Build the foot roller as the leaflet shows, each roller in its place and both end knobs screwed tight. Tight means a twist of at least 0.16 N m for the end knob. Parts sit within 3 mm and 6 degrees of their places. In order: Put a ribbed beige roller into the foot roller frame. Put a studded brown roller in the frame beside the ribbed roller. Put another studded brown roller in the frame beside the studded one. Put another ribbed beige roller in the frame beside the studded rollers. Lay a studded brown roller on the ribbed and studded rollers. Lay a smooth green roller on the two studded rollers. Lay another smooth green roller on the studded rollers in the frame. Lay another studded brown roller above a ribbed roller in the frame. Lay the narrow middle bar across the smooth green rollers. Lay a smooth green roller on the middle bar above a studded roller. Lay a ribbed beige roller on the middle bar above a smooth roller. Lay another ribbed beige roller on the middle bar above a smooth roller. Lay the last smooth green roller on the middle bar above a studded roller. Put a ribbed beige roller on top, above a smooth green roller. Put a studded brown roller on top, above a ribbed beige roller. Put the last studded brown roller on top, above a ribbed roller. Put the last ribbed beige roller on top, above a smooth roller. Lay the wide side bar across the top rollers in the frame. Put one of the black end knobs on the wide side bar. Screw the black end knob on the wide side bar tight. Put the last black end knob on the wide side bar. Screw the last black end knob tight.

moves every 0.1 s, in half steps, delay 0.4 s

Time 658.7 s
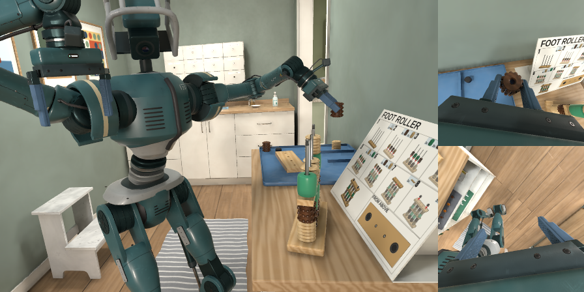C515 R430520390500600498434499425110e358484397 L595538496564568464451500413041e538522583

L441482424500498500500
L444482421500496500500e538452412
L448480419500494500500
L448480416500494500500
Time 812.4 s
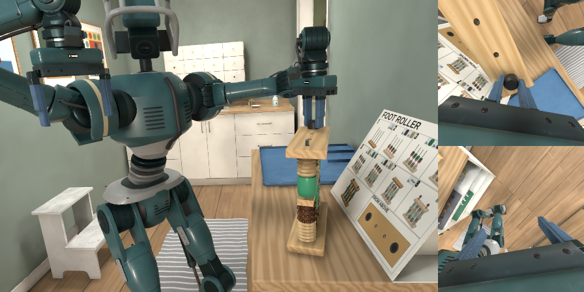C515 R430520390500600498434499425110e358484396 L559541442500600500465500594029e558517512

L500500500500578500500
L500500500500576500500
L500500500502576501500
L499500502500576500500
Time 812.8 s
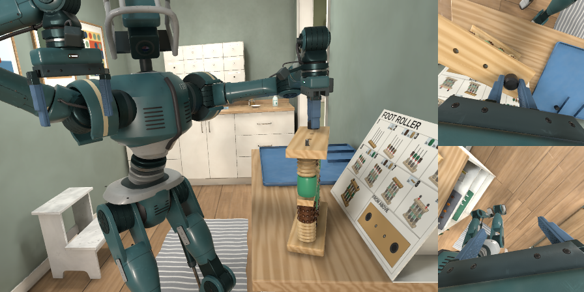C515 R430520390500600498434499425110e358484396 L558541443500600500520500598029e558517512

L499500502500566500500
L500500500500538500500
hold
hold
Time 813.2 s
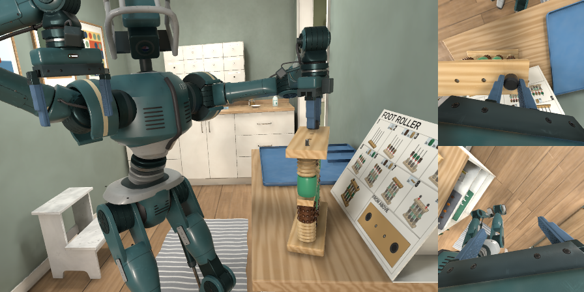C515 R430520390500600498434499425110e358484396 L558541443500600501568500573029e558517512

L500500500500500500516
hold
hold
hold
